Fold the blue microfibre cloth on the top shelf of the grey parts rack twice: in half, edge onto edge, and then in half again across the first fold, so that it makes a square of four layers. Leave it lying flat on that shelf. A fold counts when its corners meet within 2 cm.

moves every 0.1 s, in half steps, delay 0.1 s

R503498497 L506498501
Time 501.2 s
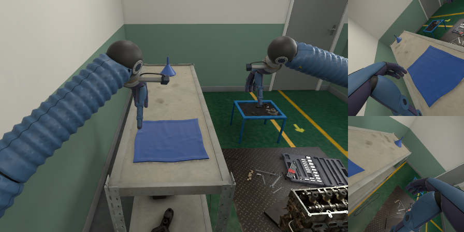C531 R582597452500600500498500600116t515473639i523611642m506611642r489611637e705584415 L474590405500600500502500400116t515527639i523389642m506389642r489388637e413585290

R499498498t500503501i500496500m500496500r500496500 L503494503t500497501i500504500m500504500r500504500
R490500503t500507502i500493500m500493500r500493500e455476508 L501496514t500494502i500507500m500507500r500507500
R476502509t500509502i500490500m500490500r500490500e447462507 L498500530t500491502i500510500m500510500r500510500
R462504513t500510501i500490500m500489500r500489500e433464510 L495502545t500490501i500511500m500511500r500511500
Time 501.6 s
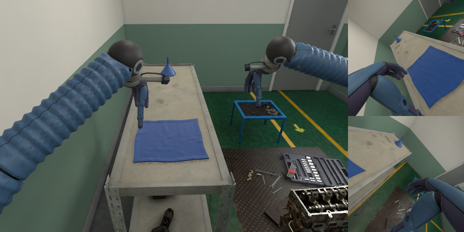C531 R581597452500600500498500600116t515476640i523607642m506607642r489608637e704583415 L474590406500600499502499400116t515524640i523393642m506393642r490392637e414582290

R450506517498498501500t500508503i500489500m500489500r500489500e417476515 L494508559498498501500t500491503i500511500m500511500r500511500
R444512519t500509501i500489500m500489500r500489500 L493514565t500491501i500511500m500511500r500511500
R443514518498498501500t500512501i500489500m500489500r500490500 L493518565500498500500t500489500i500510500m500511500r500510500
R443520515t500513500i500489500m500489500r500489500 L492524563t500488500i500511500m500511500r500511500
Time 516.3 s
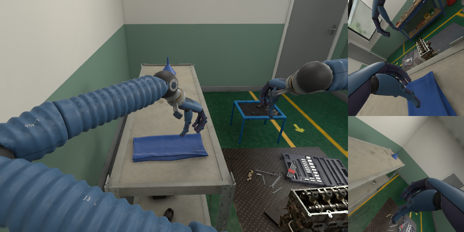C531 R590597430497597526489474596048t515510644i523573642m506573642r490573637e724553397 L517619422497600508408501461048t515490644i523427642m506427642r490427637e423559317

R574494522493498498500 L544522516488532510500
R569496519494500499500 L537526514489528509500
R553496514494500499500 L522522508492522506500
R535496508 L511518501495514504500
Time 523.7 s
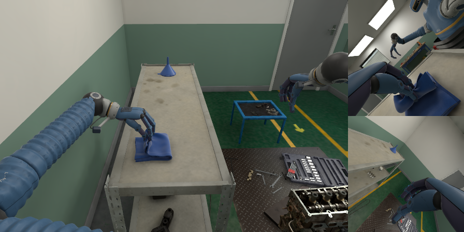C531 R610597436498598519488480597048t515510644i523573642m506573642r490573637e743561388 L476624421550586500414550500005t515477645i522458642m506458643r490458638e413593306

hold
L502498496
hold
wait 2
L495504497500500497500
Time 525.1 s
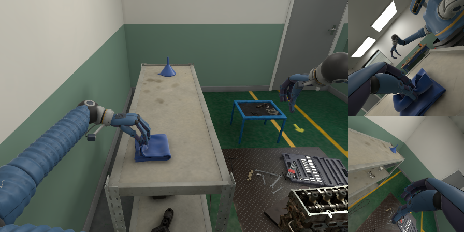C531 R610597436498598519488480597048t515510644i523573642m506573642r490573637e743561388 L472629420554584500416554500004t515477645i522457642m506458643r490458638e413597303

hold
hold
L503496497m500504497
L503494497t500495500i500497499m500495499r499491501
L500490497t500508500i501484500m501479501r499479501
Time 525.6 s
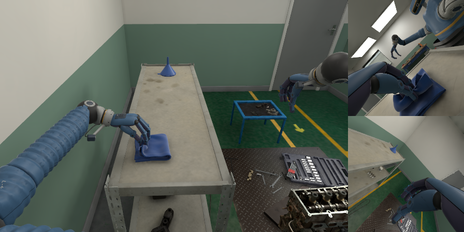C531 R610597436498598519488480597048t515510644i523573642m506573642r490573637e743561388 L472629420554584500416554500004t515477645i522457642m506458643r490458638e413597303

L500488497t500517499i501472501m500465502r500467501
L496486498t500519499i501471500m500473500r501477500
L490486498t500511498i500480499r501489499
L483484495t500504499i499492499m500497498r500495499
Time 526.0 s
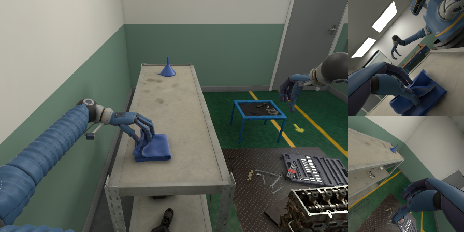C531 R610597436498598519488480597048t515510644i523573642m506573642r490573637e743561388 L471627419554584500416554500047t515491644i524431643m506426644r489428639e413596303

L478484495r500496499
L473480496
L473476496
L476470496500498503500
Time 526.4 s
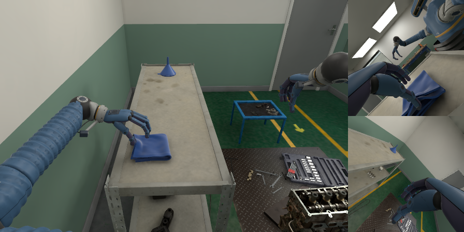C531 R610597436498598519488480597048t515510644i523573642m506573642r490573637e743561388 L466624419554584500416554500056t515494644i523423642m506424642r490423638e413597302

L479464493501496507500
L471450490499494511500
L463438486498494514500
L459436481498494514500
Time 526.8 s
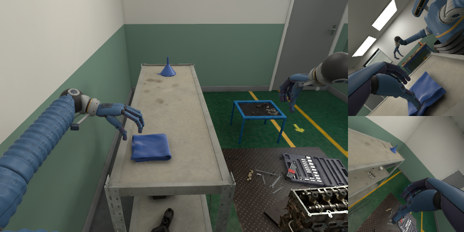C531 R610597436498598519488480597048t515510644i523573642m506573642r490573637e743561388 L459617418551586501414551498056t515494644i523423642m506424642r490422637e412597301

L462446479498494514500
L469464481500494510500
L482478487499496506500
L494490492
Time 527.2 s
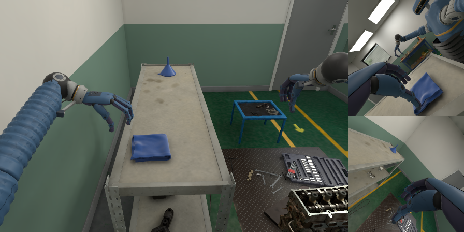C531 R611597436498598520488480597048t515510644i523573642m506573642r490573637e743561388 L450606415542591503410543494056t515494644i523423642m506423642r490422637e412597298

hold
L503498497
hold
hold
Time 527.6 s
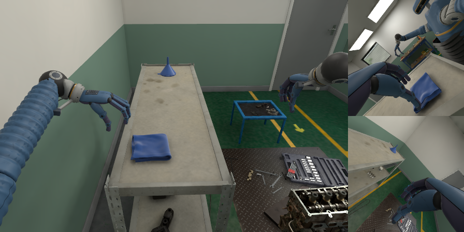C531 R610597436498598519488480597048t515510644i523573642m506573642r490573637e743561388 L449605414542591503409542493056t515494644i523423642m506423642r490422637e412598298

hold
hold
hold
hold
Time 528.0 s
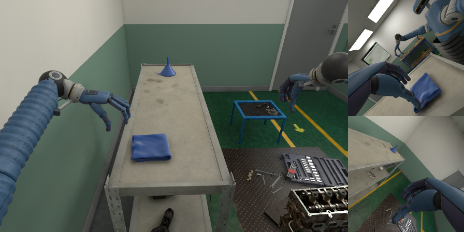C531 R610597436498598519488480597048t515510644i523573642m506573642r490573637e743561388 L449605414542591503409542493056t515494644i523423642m506423642r490422637e412598298

hold
hold
hold
hold
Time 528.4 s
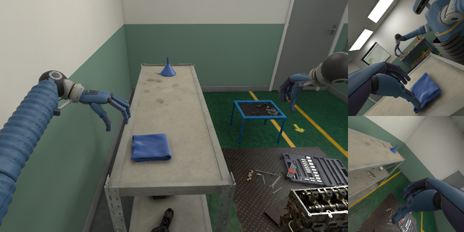C531 R610597436498598519488480597048t515510644i523573642m506573642r490573637e743561388 L449605414542591503409542493056t515494644i523423642m506423642r490422637e412598298

done
